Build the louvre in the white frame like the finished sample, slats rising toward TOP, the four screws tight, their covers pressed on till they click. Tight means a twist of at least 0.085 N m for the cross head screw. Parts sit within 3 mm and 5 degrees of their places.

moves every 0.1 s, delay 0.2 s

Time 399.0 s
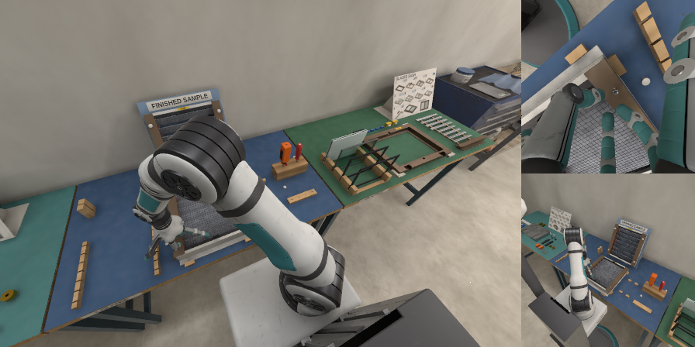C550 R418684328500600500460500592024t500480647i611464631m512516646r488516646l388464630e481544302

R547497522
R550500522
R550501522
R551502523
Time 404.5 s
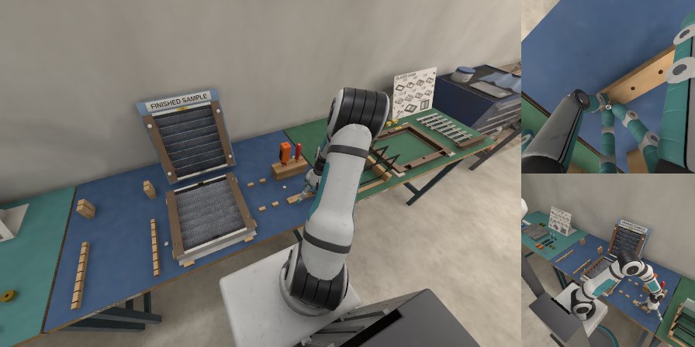C550 R566699397500600500460500592009t500488646i611464631m508510647r493510647l388463630e548553341

Ri502499498l502501502
Rr501499499
Rt500501500i499500500l504502504
Rl504501503
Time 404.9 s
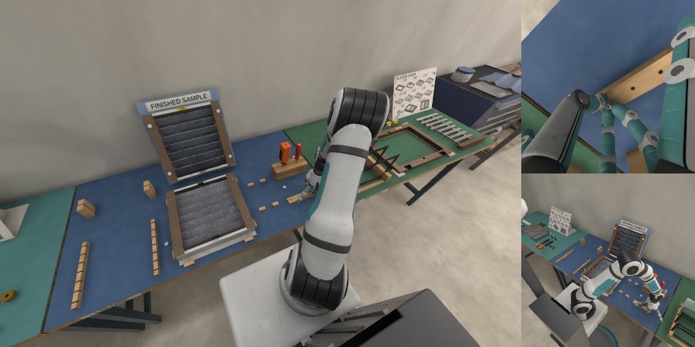C550 R566699397500600500460500592007t500489646i610464632m508510646r493509646l388464630e548553341

Ri501500499
Rl501500500
Rl501500500
hold
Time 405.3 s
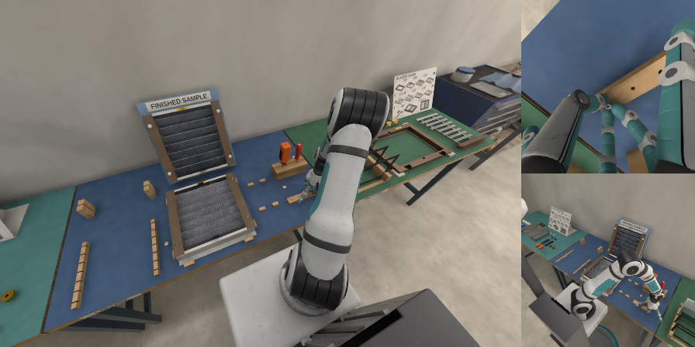C550 R566699397500600500460500592007t500489646i605466636m508509646r493509646l394466635e548553341

hold
R500496499
R500493499
R500492498
R499493498
hold
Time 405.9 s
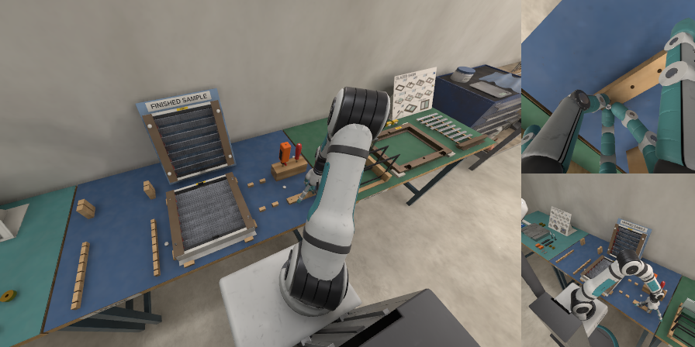C550 R566698397500600500460500592007t500489646i606466636m508509646r493509646l395466635e548552340

R500498499m498499500
Rt500502499
hold
Rm499499499
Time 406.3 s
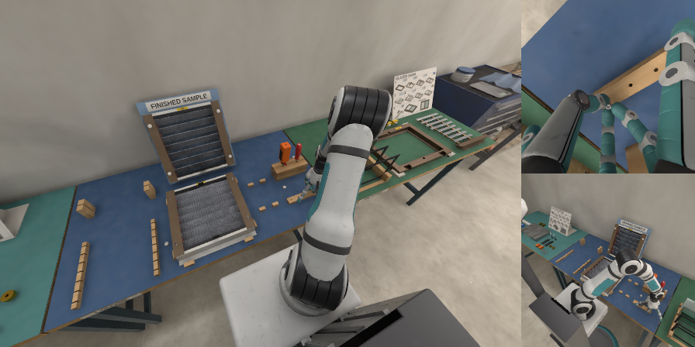C550 R566696397500600500460500592007t500489646i606466636m507509646r493509646l395466635e548551339

R500496498
R499492498
R496486498
R492483497
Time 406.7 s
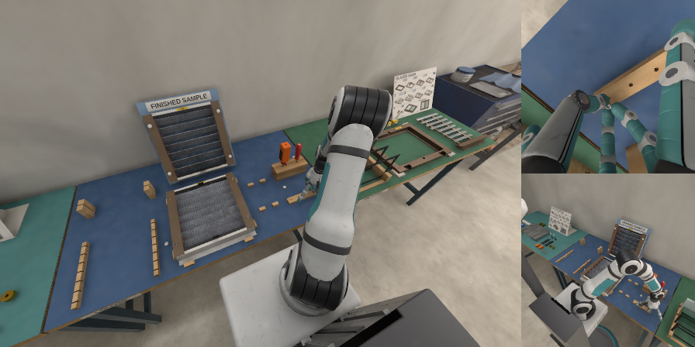C550 R566696396500600500460500592007t500489646i606466636m507510647r493509646l395466635e548551339

R484480496
R475479494
R468480493
R463483493
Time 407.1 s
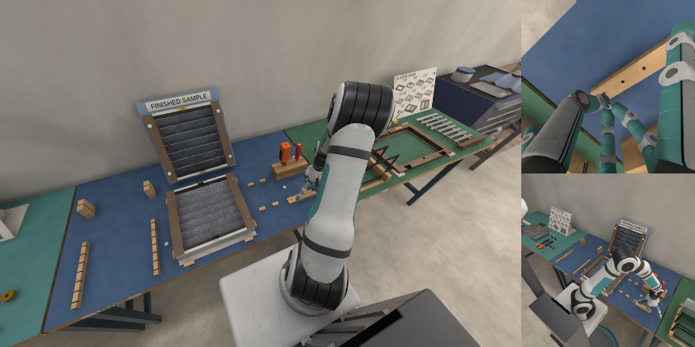C550 R562689396500600500460500592007t500489646i606466636m507510647r493509646l395466635e545547335

R457487494
R451491494
R447496494
R446499494
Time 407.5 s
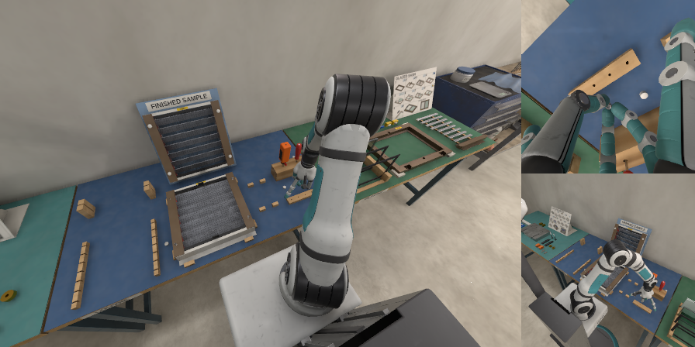C550 R546682393500600500460500592007t500489646i606466636m507510647r493509646l395466635e537541329

R446500493
R446499492
R445498493
R444498494
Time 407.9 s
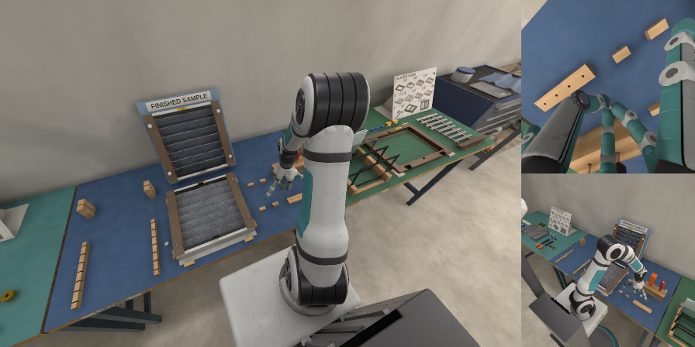C550 R523682391501600500460500592007t500489646i606466636m507510647r493509646l395466635e527539327

R444499495
R446500495
R445499496
R444498496
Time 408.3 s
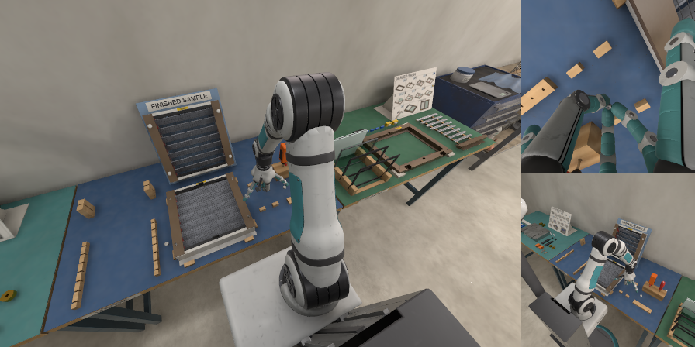C550 R499681388501600500460500592007t500489646i606466636m507510647r493509646l395466635e517540326

R445498496
R446500495
R446499495
R447498494m499498499
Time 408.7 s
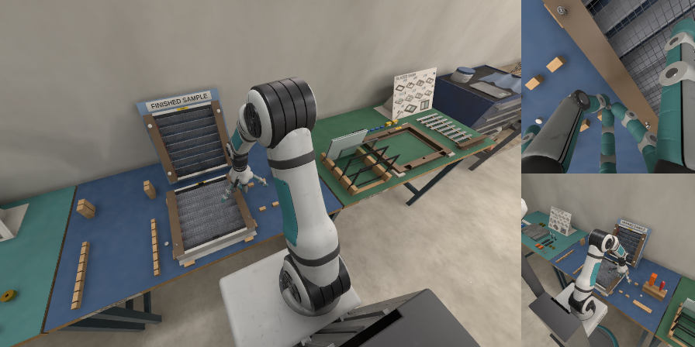C550 R475681387501600500460500592007t500489646i606466636m507510647r493509646l395466635e506542326

R447498494
R447498494
R447499494
R446498494
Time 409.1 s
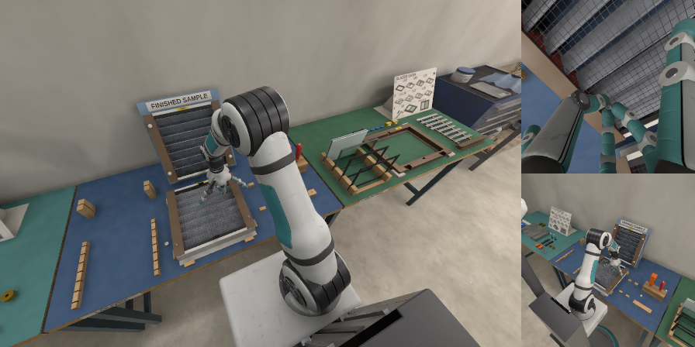C550 R452681384501600500460500592007t500489646i606466636m507510646r493509646l395466635e496547326

R446498494
R446497495
R447497495
R448498494
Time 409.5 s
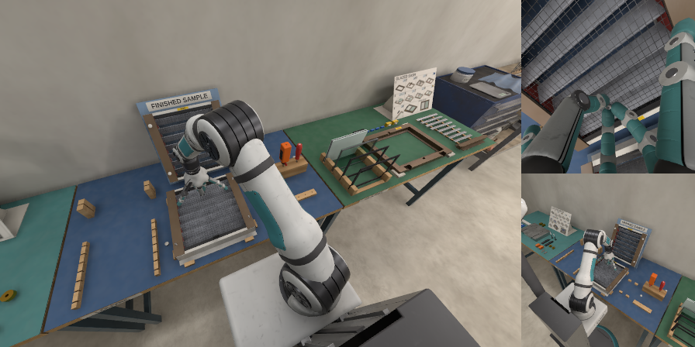C550 R428680382501600500460500592007t500489646i606466636m507509646r493509646l395466635e484554326

R453499496
R459500498
R466501499
R471501500
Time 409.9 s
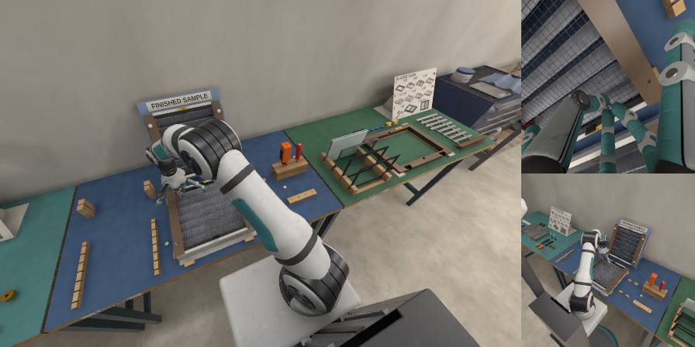C550 R406680380501600500460501592007t500489646i606466636m507509646r493509646l395466635e474564326

R478501500
R485500500
R493499500
hold
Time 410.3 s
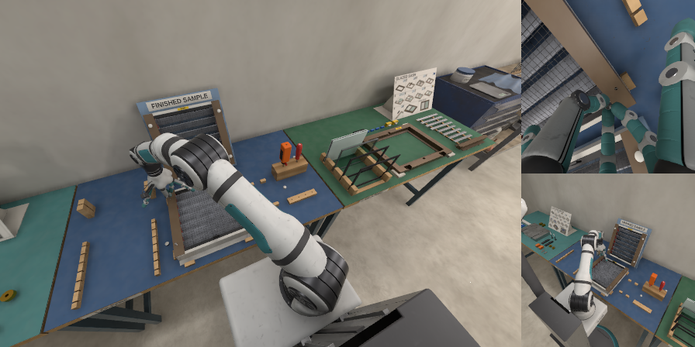C550 R392681380500600500460500592007t500489646i606466636m507509646r493509646l395466635e467573326

hold
hold
R501499499
R501499500
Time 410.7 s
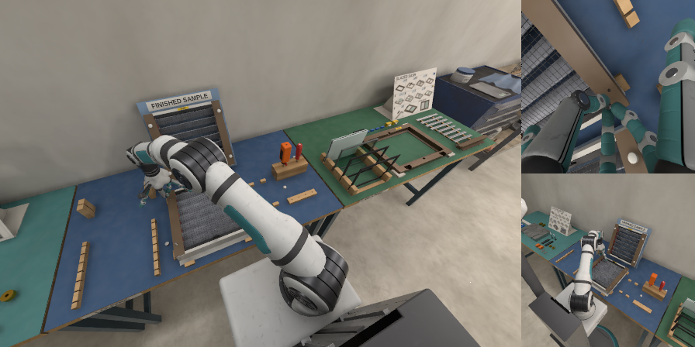C550 R390681380500600500460500592007t500489646i606466636m507509646r493509646l395466635e466575327

R502499500
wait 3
R501501499
R500503498
R500506498
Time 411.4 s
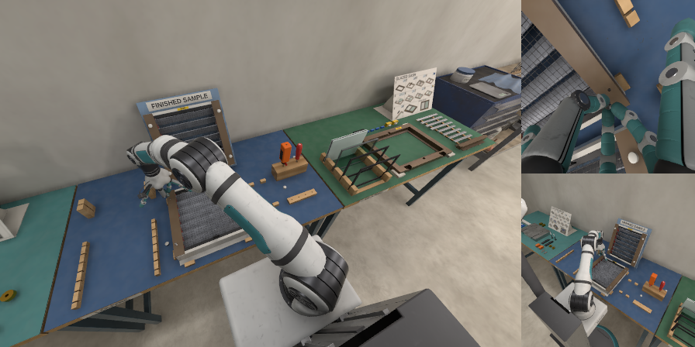C550 R390681380500600500460500592007t500489646i606466636m507509646r493509646l395466635e466575327

R500508498
R500509499
R501509499
R501507499
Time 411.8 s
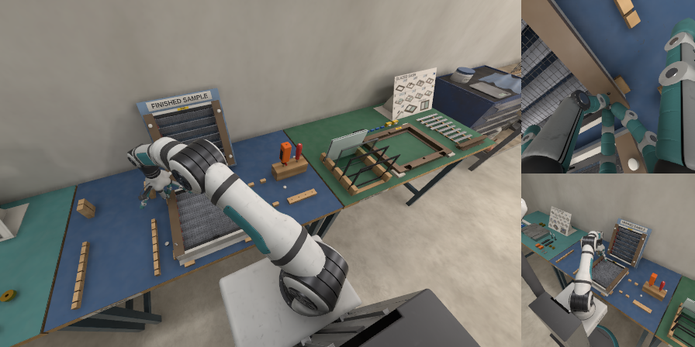C550 R390684380500600500460500592007t500489646i606466636m507509646r493509646l395466635e465577327

R501504499
hold
hold
hold
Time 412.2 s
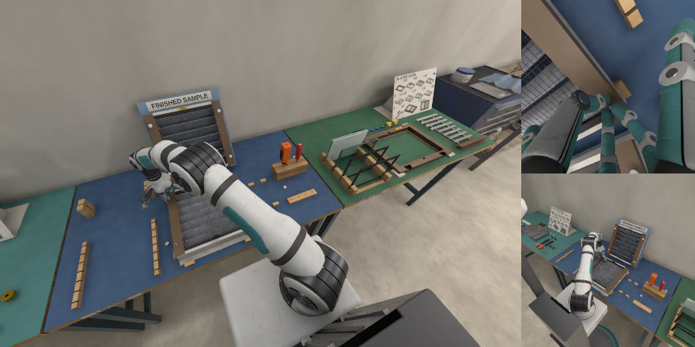C550 R389688379500600500460500592007t500489646i606466636m507509646r493509646l395466635e464579327

hold
R502499500
hold
hold
R502498499
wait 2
R502499500
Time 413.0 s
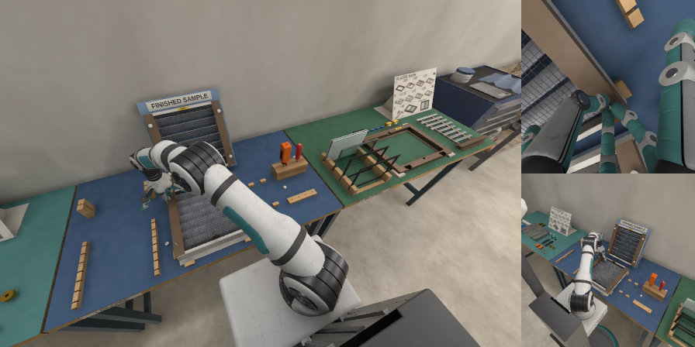C550 R390688380500600500460500592007t500489646i606466636m507509646r493509646l395466635e464578327

R502500501
hold
R501499500
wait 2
R501500499
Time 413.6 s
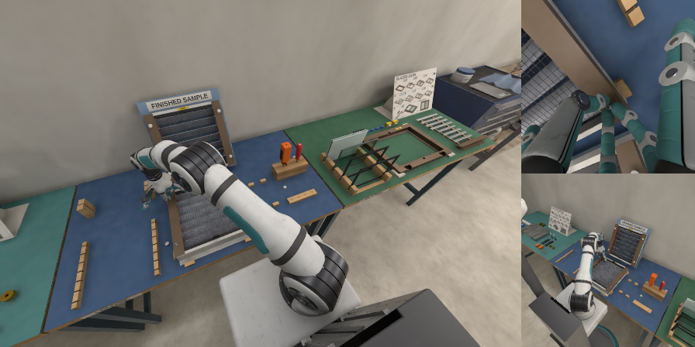C550 R390688380500600500460500592007t500489646i606466636m507509646r493509646l395466635e464579327

hold
R501501499
R501501499
hold
hold
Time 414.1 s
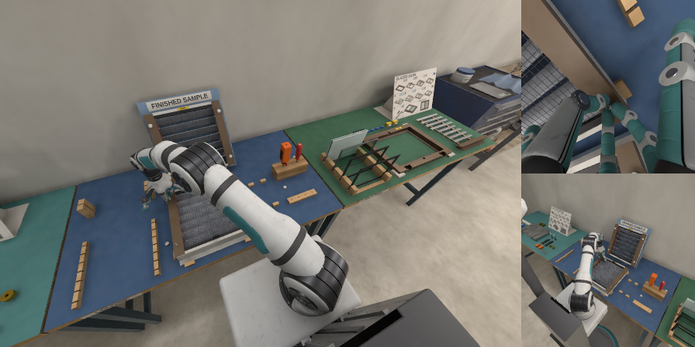C550 R390689380500600500460500592007t500489646i606466636m507509646r493509646l395466635e464579327

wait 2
R502500500
R502501500
R501501500
R501500500
hold
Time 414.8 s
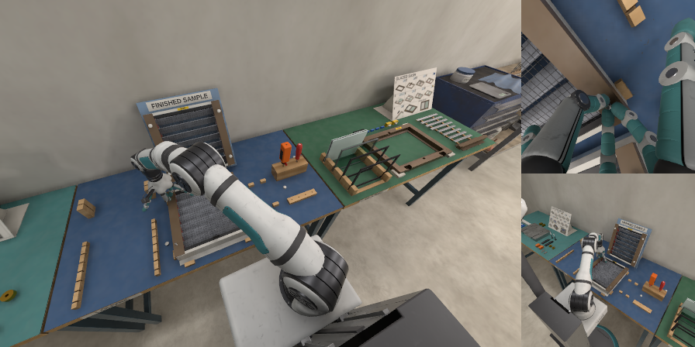C550 R390689380500600500460500592007t500489646i606466636m507509646r493509646l395466635e464579328

hold
hold
R501499499
R501500499
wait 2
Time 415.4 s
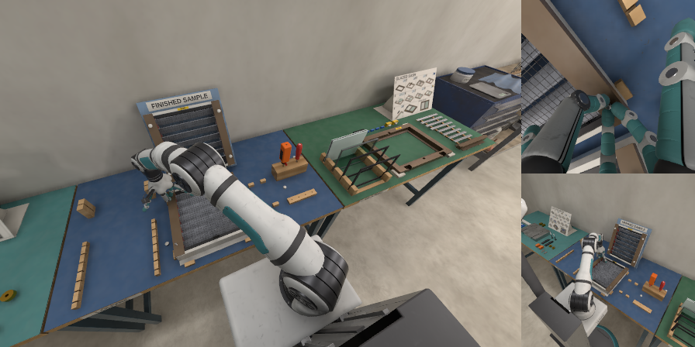C550 R390690380500600500460500592007t500489646i606466636m507509646r493509646l395466635e464580328

hold
Rt500501500i502499499m499499500
Rt500501500i501500500m500500501r500499500
Rt500499500m500501500r500501500
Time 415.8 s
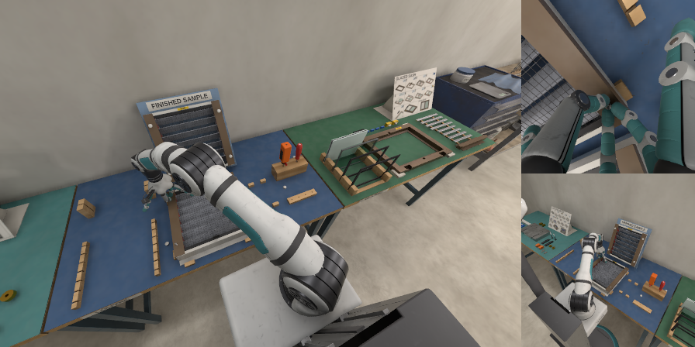C550 R390690380500600500460500592007t500489646i606466636m507509646r493509646l395466635e464580328

Rm501501500r499501500
Rt500498500i499500501m501501499r499502500
Rt500498500m501502500
Rt500495500i502499499m503504500r497504500l499500499
Rt500493500i504498496m504506500r496505500l496499497
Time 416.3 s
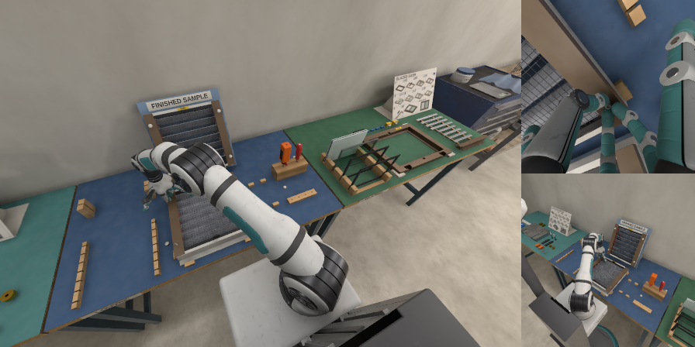C550 R390690380500600500460500592010t500488646i605466636m508510647r492510646l395466635e464580328

Ri506498495r496505500l495499496
Ri504499496
Rt500498500l497499498
Ri504499496
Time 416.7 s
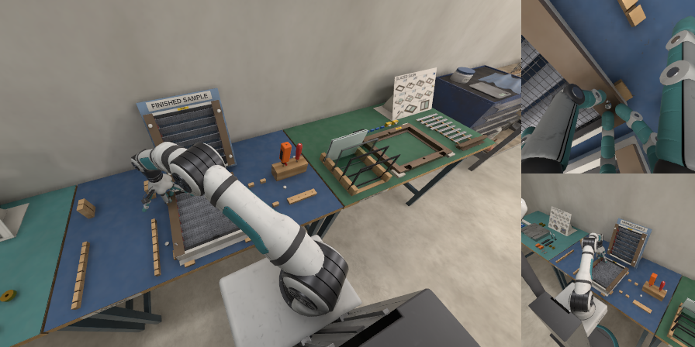C550 R390690380500600500460500592022t500481646i607465634m511515646r489515646l391465632e464580328

Ri507498494l498499499
Rl498499499
hold
Ri503499497
R501497500
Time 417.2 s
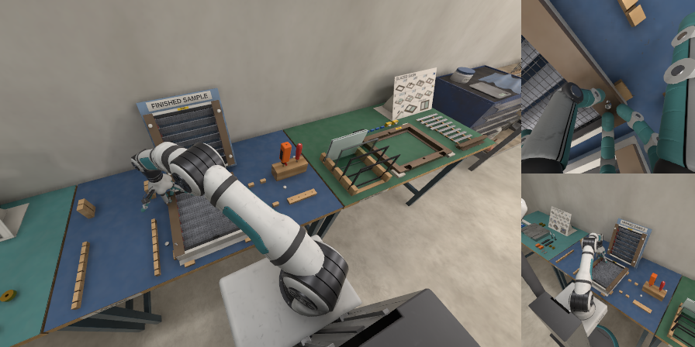C550 R390690380500600500460500592025t500480646i611464631m512516647r488516646l387463629e464580328

R501496499
R501495499
R502495499
R502495499
hold
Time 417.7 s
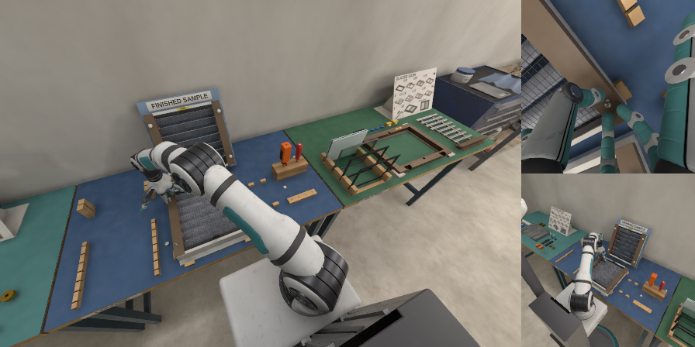C550 R390689380500600500460500592025t500480646i612464630m512516647r488516646l389464631e464580328

hold
R501499500
hold
R502497500t500496500m502503500r498504500
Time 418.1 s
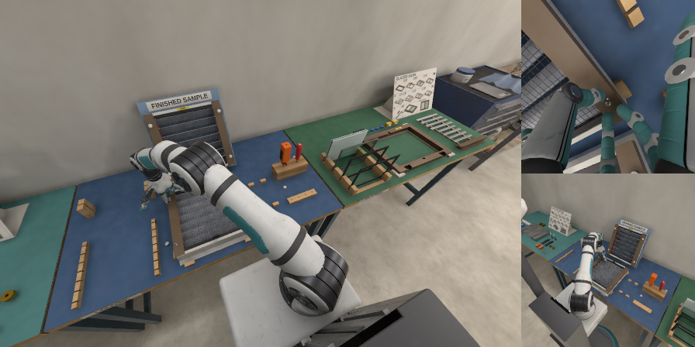C550 R390688380500600500460500592025t500480646i611464631m512516647r488516646l389464631e464579327

R503493499t500492500m504506500r496506500
R508486499500502500500t500489500m506509500r494509500
R515478499500504500500t500489500m507510500r493510500
R524473499500507500500t500489500m507510500r493510500
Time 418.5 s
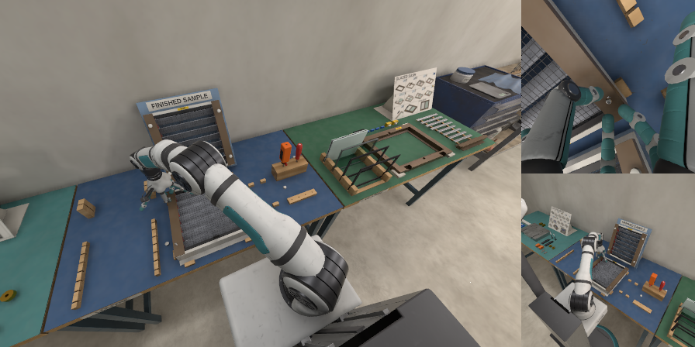C550 R390687380500600500460500592033t500475646i611464631m514520646r486520646l389464631e465578327

R532471499500509500500t500489500m507510500r493510500
R538473502500512500500t500488500m507510500r493510500
R543476508500514500500t500488500m508510500r492510500
R547479512500515499500t500488500m508510500r492510500
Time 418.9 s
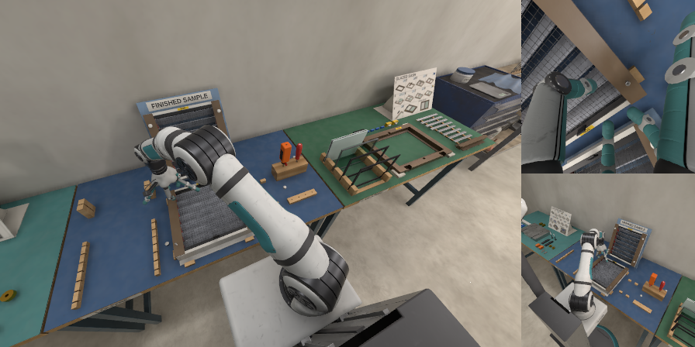C550 R401676380500600500471500596061t500461646i611464631m522531646r478531646l389464631e471566325

R549480516500516499500t500489500m507510500r492510500
R550481517500517500500t500489500m507510500r493510500
R551481518499517500500t500489500m507510500r493510500
R551481518499517499500t500488500m507510500r493510500
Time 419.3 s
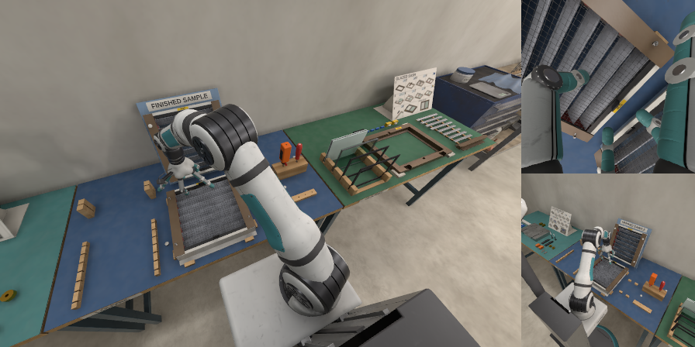C550 R420667386500600500494500600090t500447646i611464631m531542646r469542646l389464631e483554324

R550480517500517499500t500488500m507510500r493510500
R549481516500516499500t500488500m507510500r493510500
R549482515500516500500t500489500m507510500r493510500
R550482516500517500500t500489500m507510500r493510500
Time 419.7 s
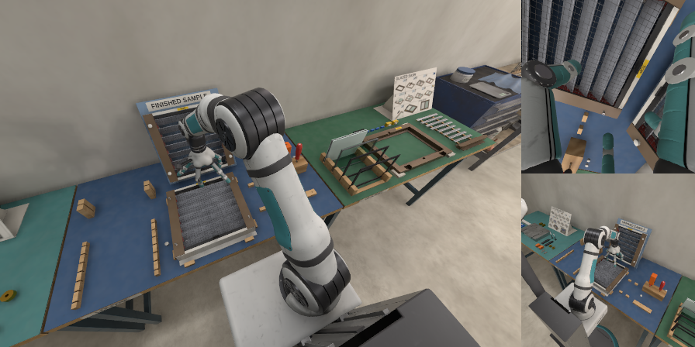C550 R442659393500600500520500598118t500432646i611464631m539554647r461554647l389464631e495546324

R550480516500517499500t500490501m507510500r493510500
R550480517500517499500t500488500m507509500r493509500
R550481517500517499500t500490500m506508500r494508500
R550481517500517500500r496505500
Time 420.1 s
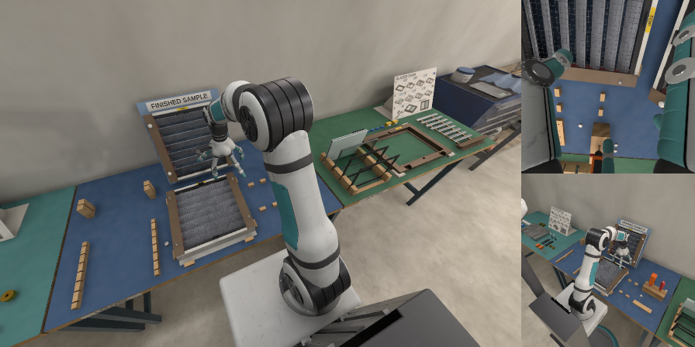C550 R462652400500600500543500590147t500419647i611464631m548566647r452566647l389464631e505541323

R550482517500516500500
R549484518500516499500
R547486518500515499500
R543489517500513499500
